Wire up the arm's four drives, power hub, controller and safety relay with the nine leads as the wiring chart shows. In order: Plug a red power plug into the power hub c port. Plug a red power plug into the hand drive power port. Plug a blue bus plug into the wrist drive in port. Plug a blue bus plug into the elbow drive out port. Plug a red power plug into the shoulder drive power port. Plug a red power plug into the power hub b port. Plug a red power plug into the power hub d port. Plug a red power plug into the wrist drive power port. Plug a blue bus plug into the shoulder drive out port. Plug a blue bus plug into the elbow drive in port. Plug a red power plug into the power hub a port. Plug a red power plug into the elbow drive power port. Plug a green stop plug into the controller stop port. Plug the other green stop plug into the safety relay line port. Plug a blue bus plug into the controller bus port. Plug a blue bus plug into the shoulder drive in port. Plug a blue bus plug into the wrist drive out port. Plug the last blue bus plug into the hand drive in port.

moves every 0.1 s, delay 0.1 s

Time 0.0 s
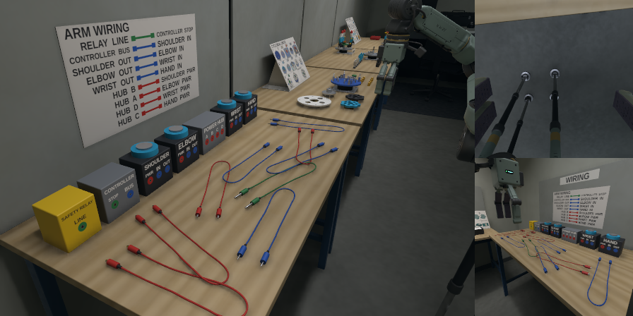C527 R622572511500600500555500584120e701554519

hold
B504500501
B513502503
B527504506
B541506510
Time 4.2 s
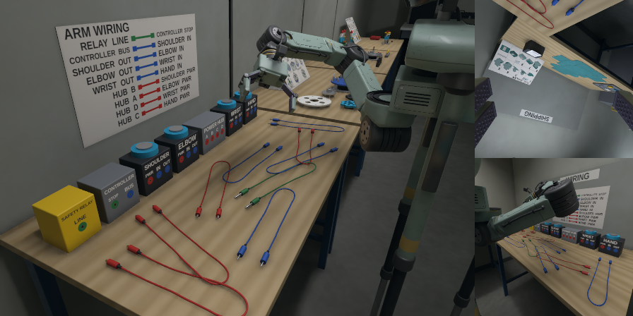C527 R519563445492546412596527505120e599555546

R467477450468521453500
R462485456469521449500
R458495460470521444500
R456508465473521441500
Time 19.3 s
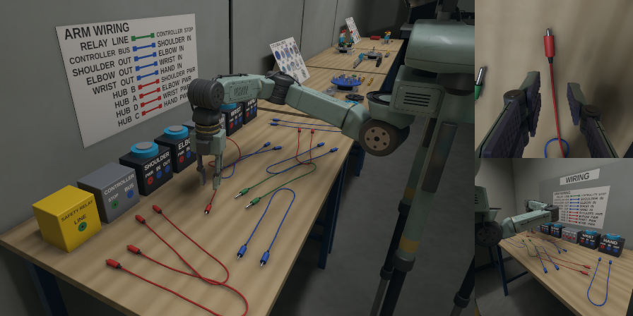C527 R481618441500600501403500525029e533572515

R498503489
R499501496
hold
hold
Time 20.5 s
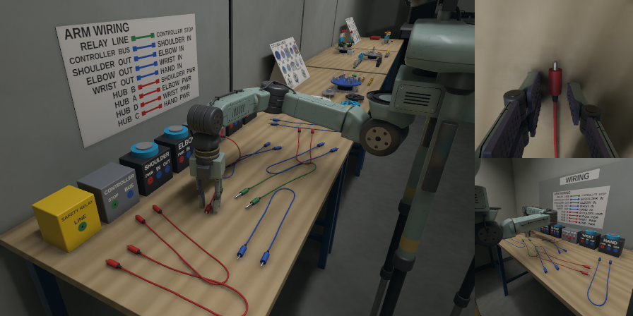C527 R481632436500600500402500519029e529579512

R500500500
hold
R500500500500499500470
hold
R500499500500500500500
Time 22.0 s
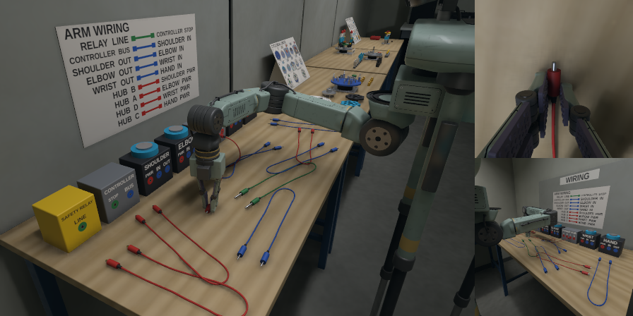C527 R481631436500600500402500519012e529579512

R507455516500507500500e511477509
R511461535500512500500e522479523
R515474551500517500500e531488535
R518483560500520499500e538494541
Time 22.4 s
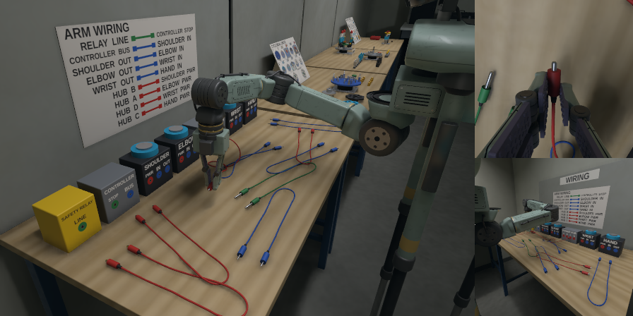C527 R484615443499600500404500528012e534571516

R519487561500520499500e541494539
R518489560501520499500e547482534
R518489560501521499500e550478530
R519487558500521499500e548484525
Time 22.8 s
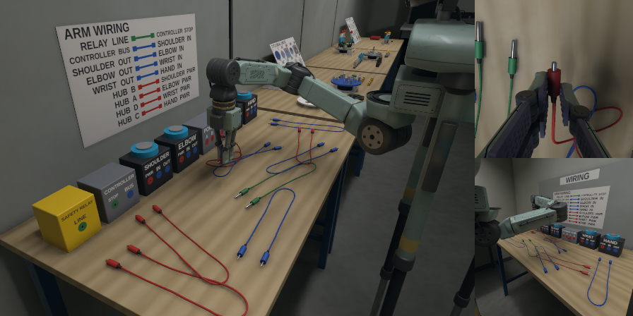C527 R491609468499600500416500554012e552567533

R519485557500521500500e546492523
R520485559500521500500e545496520
R520488560500520499500e544497517
R520494564500520499500e544500515
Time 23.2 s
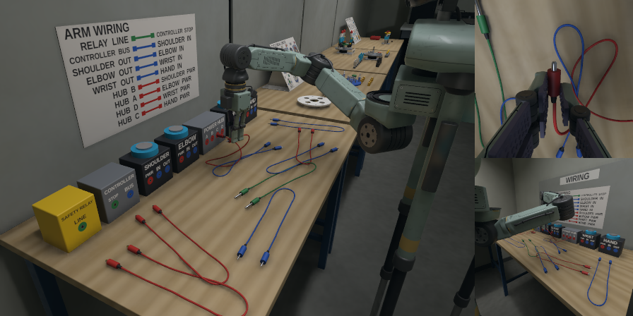C527 R499603492499600499436500577012e572562543

R519500565501520499500e541502512
R519505564501521499500e539505510
R519508560501520500500e536507508
R520509559501520500500e534509507
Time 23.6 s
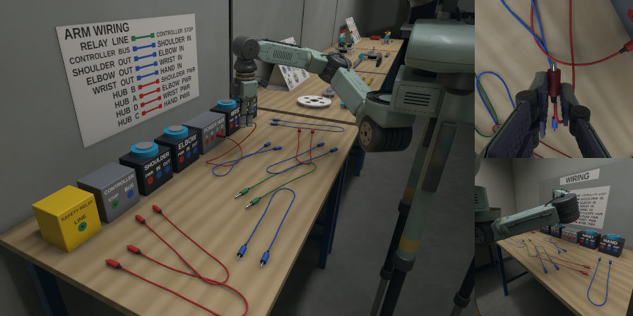C527 R507602519500600499461501592012e590563548

R521511560501521500500e532507505
R520512559500520500500e528506503
R520513560500520500500e524507502
R519512559501520500500e521506501
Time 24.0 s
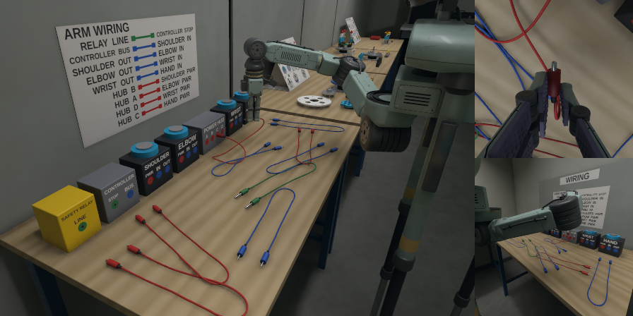C527 R516607544500600499490501599012e603567551

R519511558501521500500e516505501
R519511557501520500500e512505501
R519512557501520500500e508506501
R516514557501520500500e503506501
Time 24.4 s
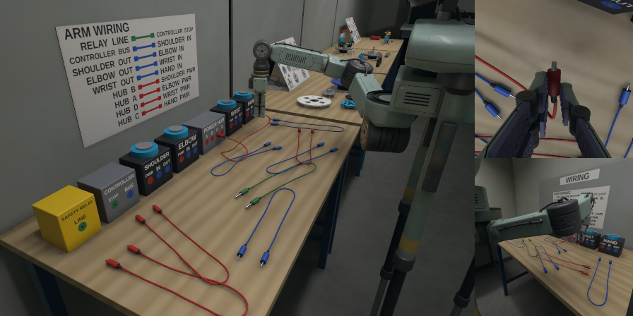C527 R524611568500600499519501598012e610570551

R510515555501519500500
R497517546501514499500
R486518533501508499500
R482515520
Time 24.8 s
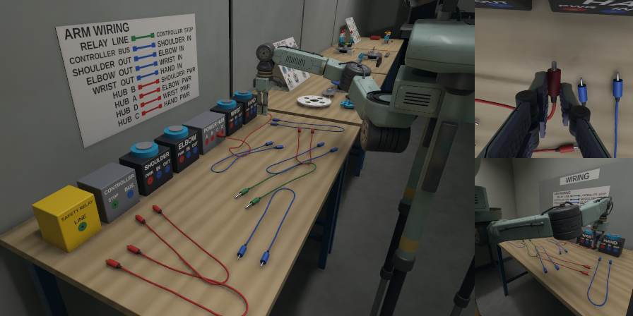C527 R528618590500600499544501590012e608573552

R485510510
R490504503
R496501501
R499500500
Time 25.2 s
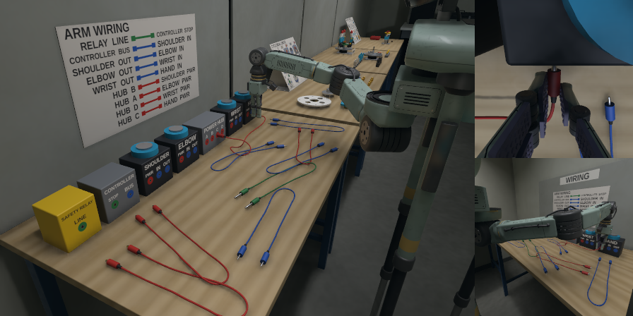C527 R522622596501600499546500589012e600576553

hold
R499500500
R497501502500499501500
R495501503
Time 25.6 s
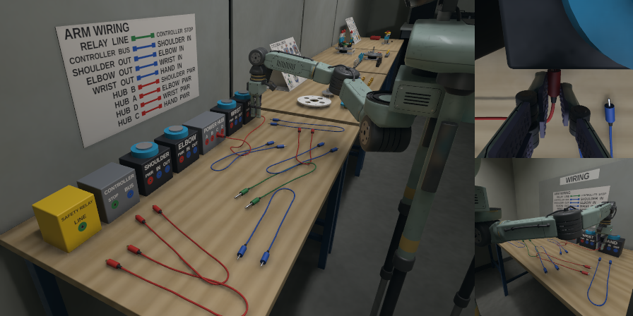C527 R522622596500600500546500589012e600576553

R494501503500499500500
R494501503
R494501503
R493501503
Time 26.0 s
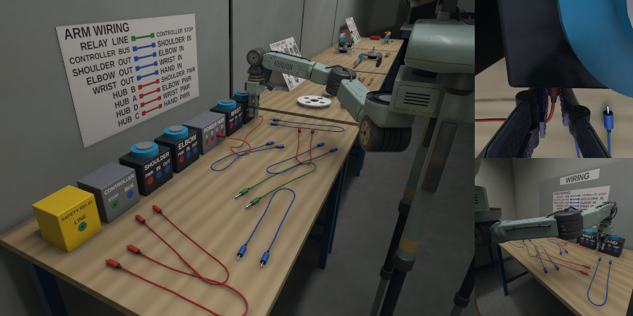C527 R519623597500600500545500589012e597576552

R493501504
R493501504501500501500e494497499
R492501505502500502500
R491501505
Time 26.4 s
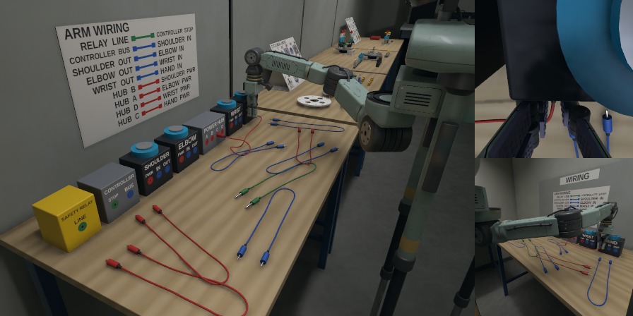C527 R518623598500600500545500589012e594576552

R493501504501500502500
R494501504
R497500502501500502500
R499500500501500501500
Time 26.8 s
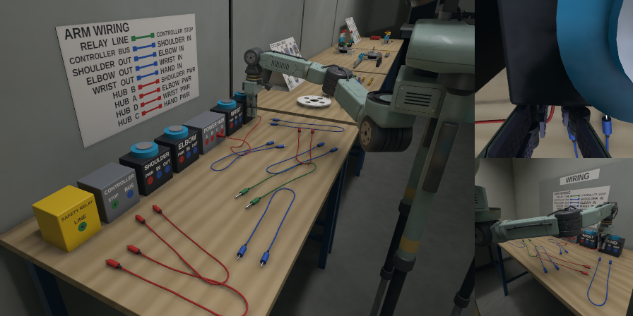C527 R517623599500600499545501589012e593576552

R500500500
hold
R499500500500500500500
hold
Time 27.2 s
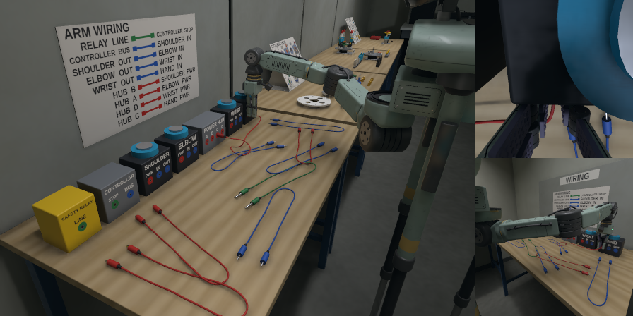C527 R517623599500600500545500589012e594576552

hold
R500500500500500500517
hold
hold
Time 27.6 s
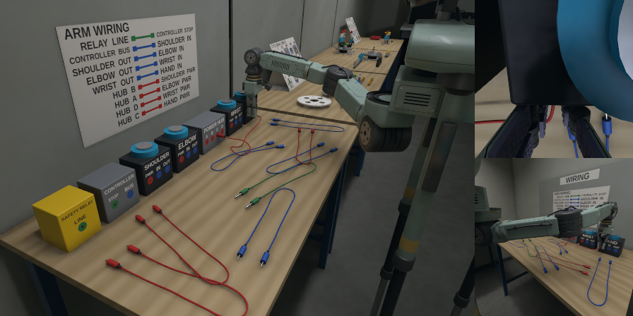C527 R517623599500600500545500589015e593576552

R500500500
hold
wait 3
R505494497
R511486493500498500500
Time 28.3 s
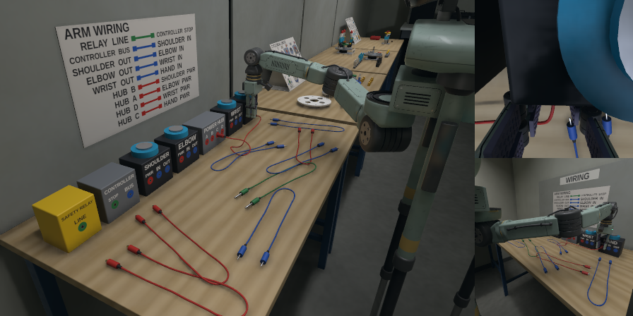C527 R517623599500600500545500589029e593576552

R520477484500488500500
R523474475500477500500e533487499
R519482473500466500500e529490499
R511493476500459500500e520499500
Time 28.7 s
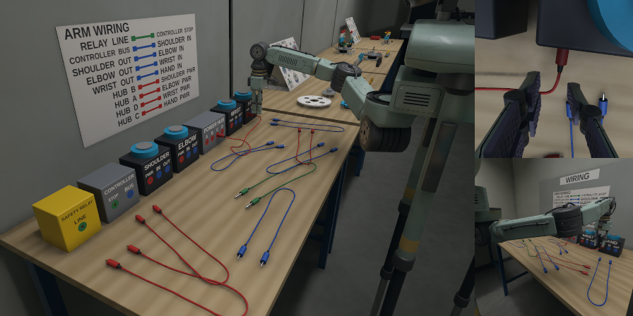C527 R524615593500600500530500595029e603572552

R505501479499456500500e512504501
R503502480499456500500e511503500
R504501480499456500500e510503500
R505500481500457500500e511494498
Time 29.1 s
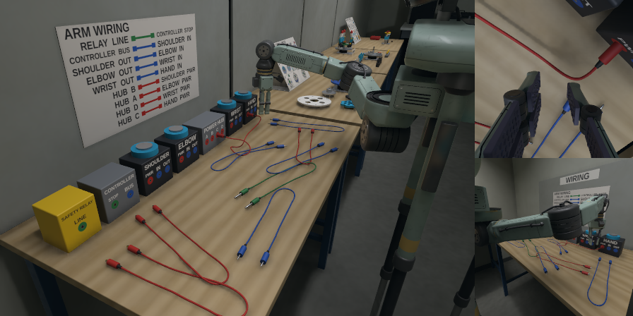C527 R527614583499600500470499595029e610572552

R505501481500456499500e511492497
R504500481500457499500e508499499
R504500480499457500500e509505500
R505500480499457500500e510502499
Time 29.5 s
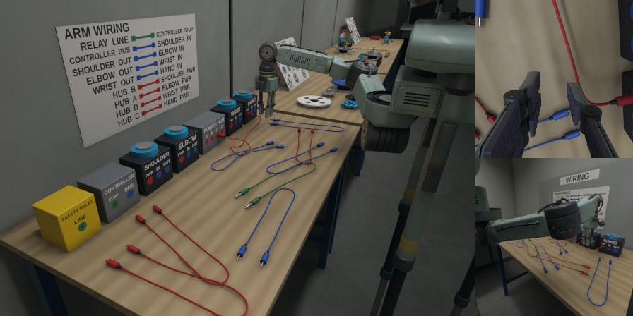C527 R529614575500600501420500560029e615571551

R505500480500457500500e510493497
R504500480500456500500e509493497
R504501481500457500500e507500499
R504501481499456500500e505508501
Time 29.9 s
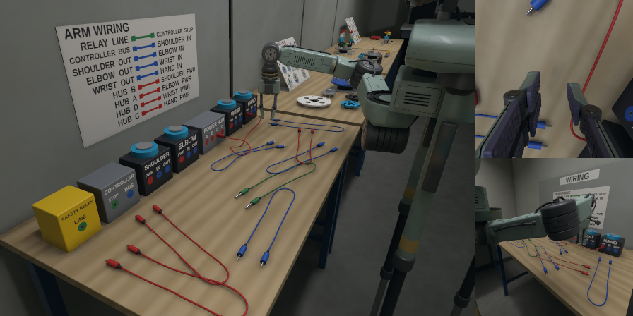C527 R531614567500600501400500502029e619569550

R504501480499457499500e506497498
R504501479500457499500e507492497
R505501479500456500500e507498498
R505502480499456500500e506508501
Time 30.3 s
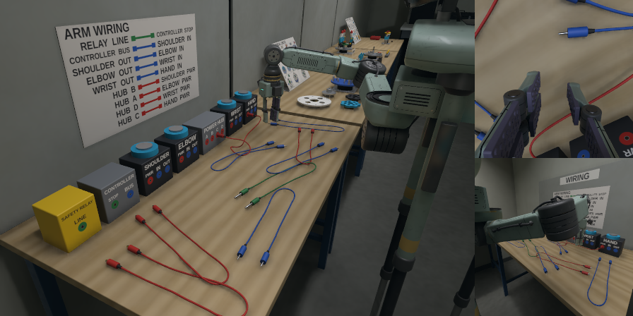C527 R533614559500600500418500443029e621569550

R505502481499457500500e503512502
R504502478500457500500e503511502
R506506469500464500500e504510501
R507510460500471500500e504511501
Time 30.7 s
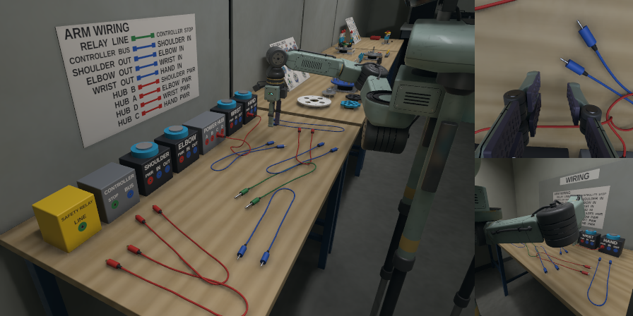C527 R535615550500600500467500406029e624573550

R507512463500483500500e504507500
R506510474499493500500
R504506487
R501502495
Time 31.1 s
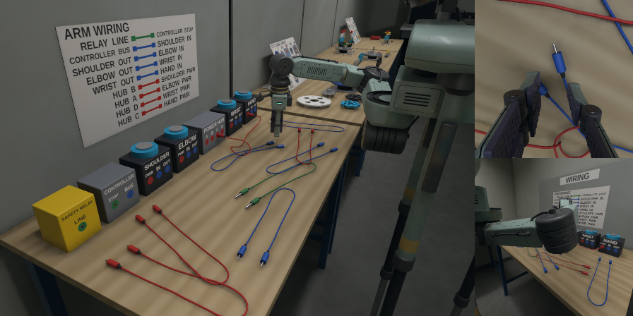C527 R538619536499600501494501400029e626576550

hold
hold
R500506500
R500513500
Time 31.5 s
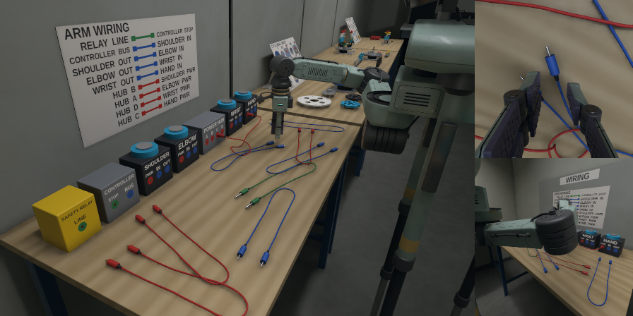C527 R538620535499600500494500400029e626576550

R501520499
R502523498
R501521498e502507500
R501516499e502505500
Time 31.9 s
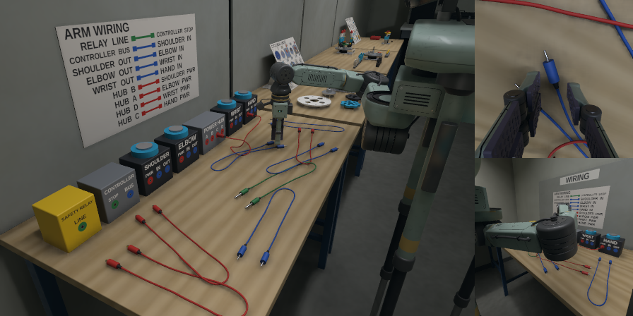C527 R538627534500600500494500400029e626581551

R501511500
R501508500
R501504500
hold
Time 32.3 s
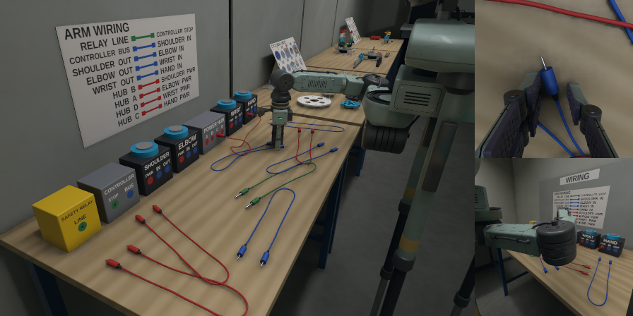C527 R539632534500600500494500400029e627583551

hold
hold
R500501500500500499470
hold
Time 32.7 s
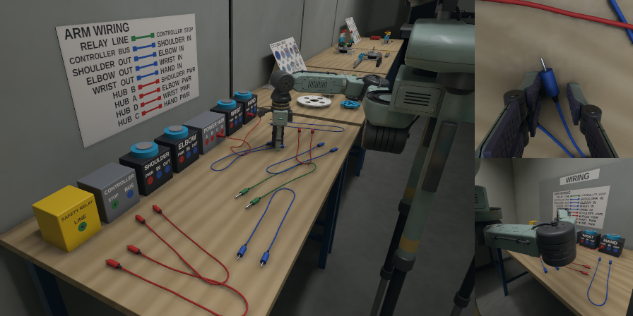C527 R539632534500600500494500400029e627583551

hold
hold
hold
hold
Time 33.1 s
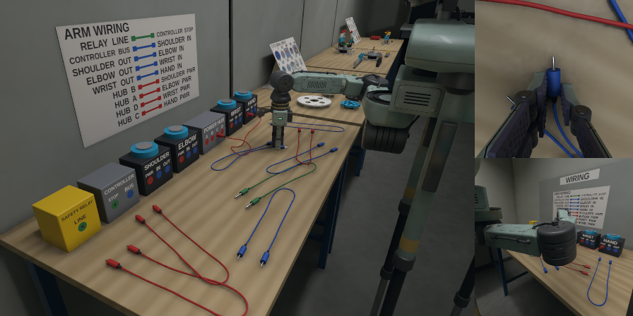C527 R539633534500600500494500400013e627583551

hold
hold
hold
hold
R499491499
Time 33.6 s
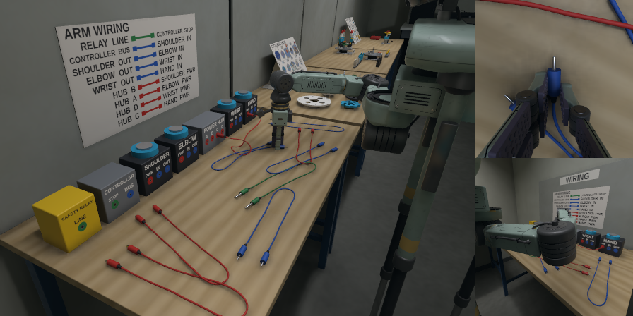C527 R539633534500600500494500400012e627583551

R498479499500501500500
R496464502501508500500e495479499
R495457506500516500500e494471497
R493468509500527500500e494474497
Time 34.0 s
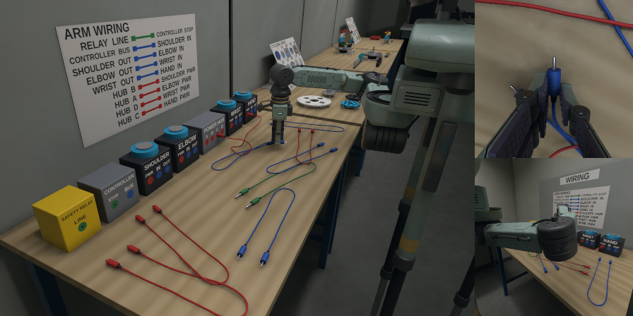C527 R538625534500600500490500401012e626579551

R491487511500537500500e495483498
R491499513500542500500e496487498
R493501513500542500500e498487497
R494500513500542500500e498487497
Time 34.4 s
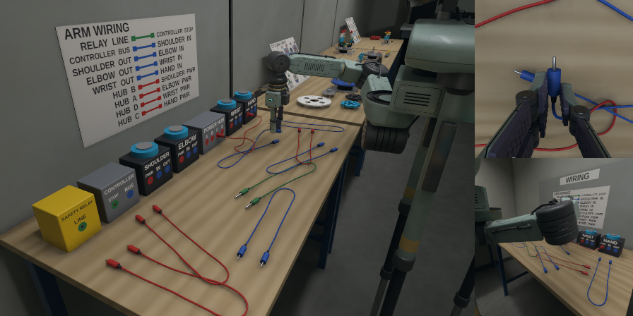C527 R535617538500600500445500416012e623570550

R493500513501542500500e497489498
R492500513501542500500e495488498
R491501513501542501500e495487497
R492500514500542501500e494488497
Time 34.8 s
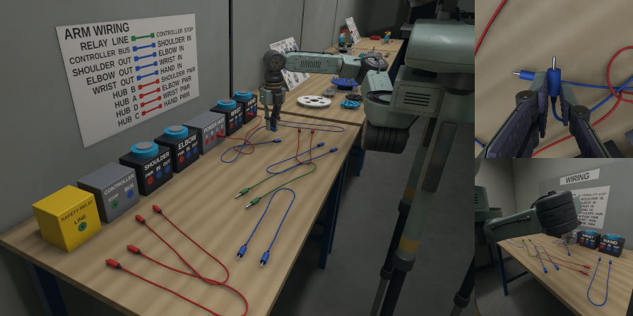C527 R532617544501600500408501462012e621565549

R492500514500542500500e494488497
R492500513500542500500e493488497
R492501512501542500500e492499501
R492500512501543500500e492505503
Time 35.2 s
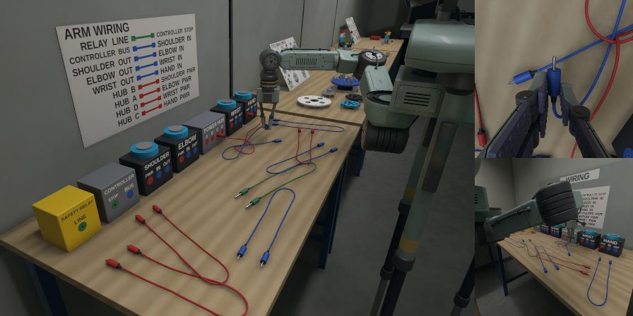C527 R529617549500600499402500521012e619560548

R492501513500543500500
R492500513500542500500
R492500513501541500500
R491500513501542500500e491503502
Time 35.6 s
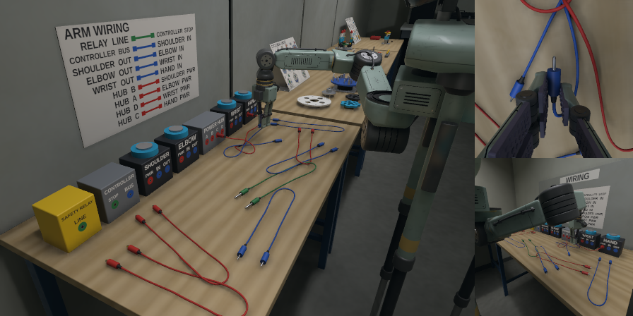C527 R525617555500600500432501573012e615561548

R491500513500542501500
R491501513500542501500
R493500514501542500500e491492498
R492500514501541500500e490496499
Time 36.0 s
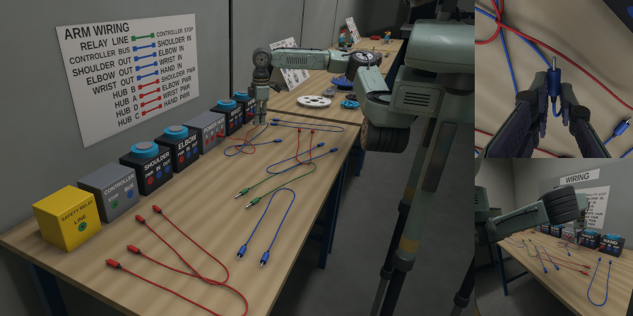C527 R522617560500600500487500599012e611561549

R489502515500540500500e487507503
R482509516500531500500e480514505
R476515516500519500500e474512504
R478515512501509500500
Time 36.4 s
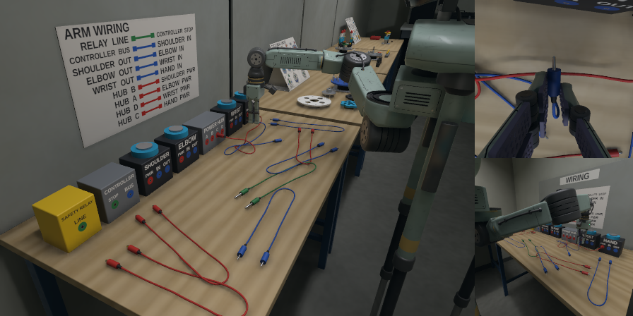C527 R517618566500600500539500592012e605563550

R484511508
R492505504
hold
hold
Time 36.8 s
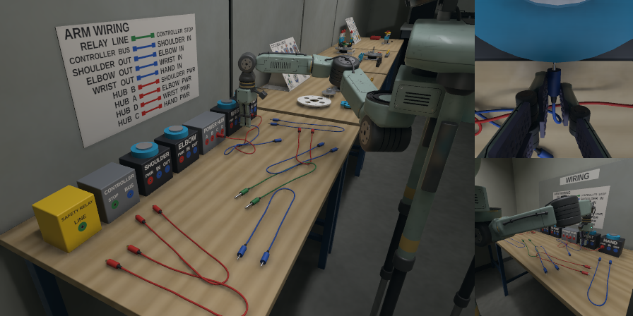C527 R510623570501600500547499589012e597566550

hold
hold
R498500502499499500500
R496499504499498500500
